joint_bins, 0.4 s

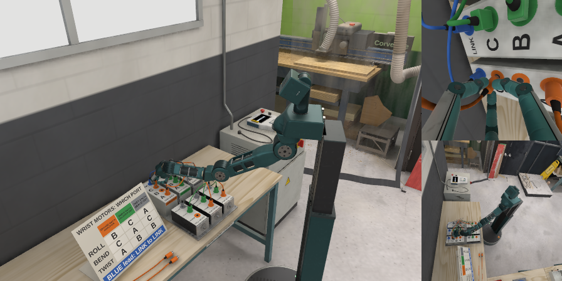R joints -2 54 41 -56 -58 -88, 778 -76 153, 50 -15 -85, -33 88 -35, 14, tips 0 -15 153, 8 5 150, -18 10 154. Torso joints 698. Base. Camera 86 1326 1252, 22 -85 -48, -97 -24 -2

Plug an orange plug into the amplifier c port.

128 128 126 127 129 130 1 128 128 128 128 128 128 128 128 128 128 128 128 128
